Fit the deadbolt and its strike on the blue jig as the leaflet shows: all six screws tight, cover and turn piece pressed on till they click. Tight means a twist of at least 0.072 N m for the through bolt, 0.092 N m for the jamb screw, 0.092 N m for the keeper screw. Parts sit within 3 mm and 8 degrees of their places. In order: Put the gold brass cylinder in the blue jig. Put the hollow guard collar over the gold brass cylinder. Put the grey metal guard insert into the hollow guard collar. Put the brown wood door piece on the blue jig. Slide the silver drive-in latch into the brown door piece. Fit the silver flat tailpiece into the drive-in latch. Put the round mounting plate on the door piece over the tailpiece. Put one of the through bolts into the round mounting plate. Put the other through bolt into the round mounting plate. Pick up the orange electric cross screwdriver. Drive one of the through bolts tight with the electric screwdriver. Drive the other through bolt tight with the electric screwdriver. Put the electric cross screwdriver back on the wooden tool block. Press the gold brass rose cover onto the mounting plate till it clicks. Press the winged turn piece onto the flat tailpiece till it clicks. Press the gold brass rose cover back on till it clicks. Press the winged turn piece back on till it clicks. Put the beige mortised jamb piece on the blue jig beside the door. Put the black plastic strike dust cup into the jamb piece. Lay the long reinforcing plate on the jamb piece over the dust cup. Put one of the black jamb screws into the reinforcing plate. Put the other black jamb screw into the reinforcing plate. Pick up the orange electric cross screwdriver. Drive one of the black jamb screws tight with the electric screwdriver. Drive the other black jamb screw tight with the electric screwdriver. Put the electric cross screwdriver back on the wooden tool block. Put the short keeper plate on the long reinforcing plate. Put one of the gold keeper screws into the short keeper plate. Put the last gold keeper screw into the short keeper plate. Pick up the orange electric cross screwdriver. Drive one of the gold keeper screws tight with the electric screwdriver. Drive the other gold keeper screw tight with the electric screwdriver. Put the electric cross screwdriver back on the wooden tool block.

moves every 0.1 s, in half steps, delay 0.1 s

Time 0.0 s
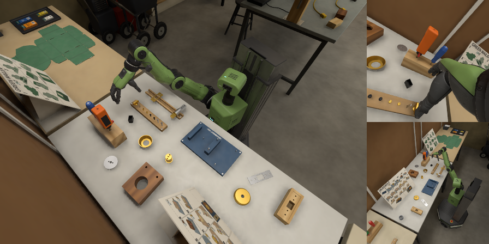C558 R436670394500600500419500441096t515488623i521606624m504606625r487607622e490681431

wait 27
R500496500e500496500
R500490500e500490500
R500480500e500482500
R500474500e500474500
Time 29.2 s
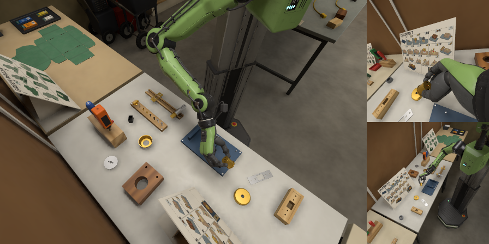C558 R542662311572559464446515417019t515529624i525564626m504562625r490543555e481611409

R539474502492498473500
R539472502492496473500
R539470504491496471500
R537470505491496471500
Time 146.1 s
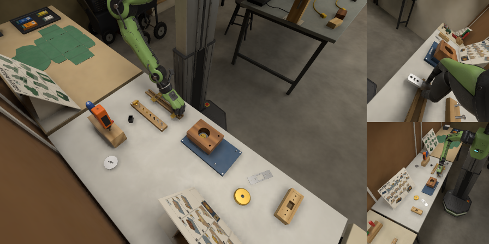C558 R494697390500600499572499431008t515529624i516562625m507543568r490540560e444591436

Rt502523492i504477491m500500497
Rt502522493i501478492m500500497r500501498
Rt504522493m500501498
Rt505520494i504480493m500501498r500501499
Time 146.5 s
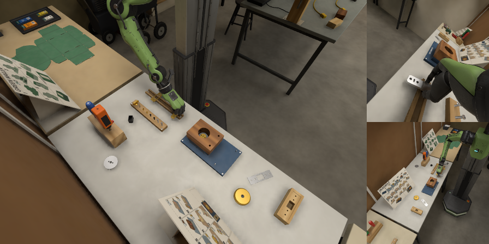C558 R494697390500600499572499431009t513529624i515562625m507544564r490542557e444591436

R500500500t504518495i503483494m500501499r500501499
Rt503516496i502485495r500501499
Rt503514496i502486495
Ri502487496
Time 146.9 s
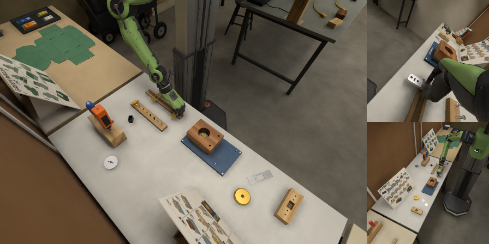C558 R494697390500600499572499431010t515529624i515562625m507545563r490543556e444591436

Rt503513496i502488496
R500494500t502514496i502487496e500494500
R500486500t502516495i502485495e500486500
R502484499t502519494i503483494
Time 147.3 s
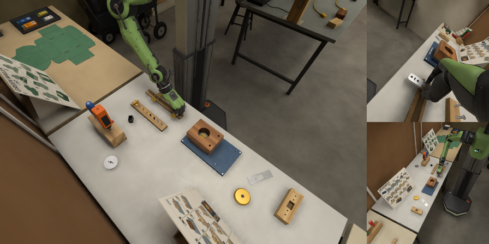C558 R494696390500600499572499431010t516528624i515563625m507545563r490543556e444590436

R503490501
hold
R500498500
hold
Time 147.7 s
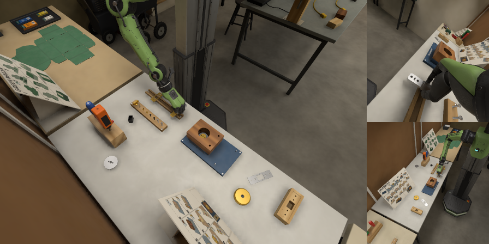C558 R494694390500600499573499431010t516529624i516563625m507545563r490543556e443588436

hold
hold
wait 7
R500490500502500499500
R501480496
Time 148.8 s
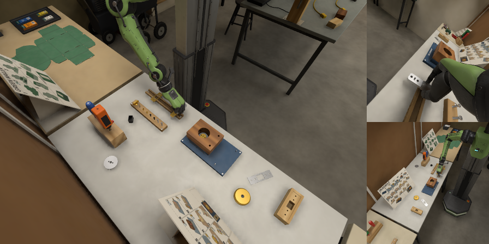C558 R494694390500600500572500431010t516529624i516563625m507545563r490543556e443588435

R511474482503502501500
R523472467503506501500
R529474459504512501500
R526476456505518503500
